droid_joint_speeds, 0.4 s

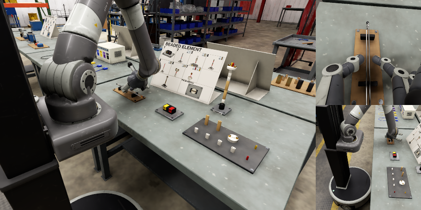R joints -34 35 -17 128 78 60 -84, 461 333 37, -1 71 -70, 100 5 5, 18, tips 0 -22 176, 30 125 157, 0 19 178, -30 121 161. Torso joints 710. Camera -52 -535 504, 56 66 -50, 77 -64 2

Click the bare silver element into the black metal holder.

[0.00, 0.00, 0.00, 0.00, 0.00, 0.00, 0.00, 0.98, 0.000, 0.014, 0.000, 0.000, 0.000, 0.000, 0.000, -0.015, 0.000, 0.000, 0.000, 0.000, 0.000]
